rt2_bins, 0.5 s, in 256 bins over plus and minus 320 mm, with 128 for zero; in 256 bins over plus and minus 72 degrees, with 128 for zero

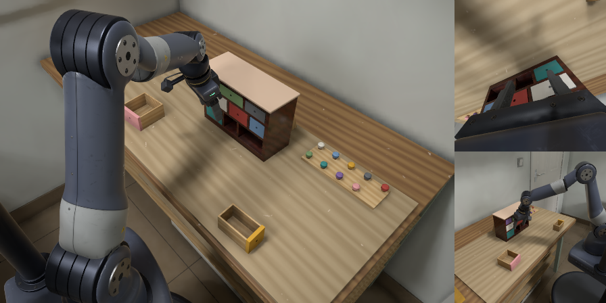R 482 323 126, 28 6 -96, -4 100 5, 70. Base. Camera 116 -354 747, 37 59 -72, 85 -52 1

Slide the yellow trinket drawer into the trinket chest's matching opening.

0 110 71 128 135 152 79 93 128 128 128
